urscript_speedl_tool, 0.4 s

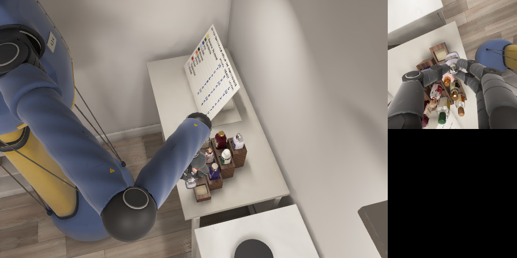R 0 1300 647, 0 100 0, -99 0 17, 15, tips 0 -19 175, 15 19 177, -15 18 177. Base. Camera 1456, 1 83 55, 100 -1 0

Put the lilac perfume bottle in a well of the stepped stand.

speedl(in_tool([-0.003, -0.093, 0.025, 0.00, 0.00, 0.00]), a=5)
rq_move(254)
set_thumb([0.000, 0.000, 0.000])
set_index([0.000, 0.000, 0.000])
set_middle([0.000, 0.000, 0.000])
set_base([0.000, 0.000, -0.002])
